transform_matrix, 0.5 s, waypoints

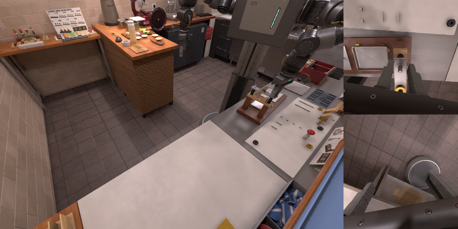R 431 -351 1186, 0 0 -100, -91 -42 0, 110. L 388 267 1083, 0 0 -100, 90 -43 0, 28. Base. Camera 1270 210 1580, -56 -43 -71, -62 79 0
right matrix: 0.417 -0.909 0.001 0.431 -0.909 -0.417 0.000 -0.351 0.001 -0.001 -1.000 1.186; gripper: 0.110
left matrix: 0.427 0.904 -0.001 0.388 0.904 -0.427 0.001 0.267 0.000 -0.002 -1.000 1.083; gripper: 0.028
base: 0.000 0.000 0.000

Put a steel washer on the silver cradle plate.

left matrix: 0.427 0.904 -0.002 0.387 0.904 -0.427 0.002 0.267 0.001 -0.002 -1.000 1.146
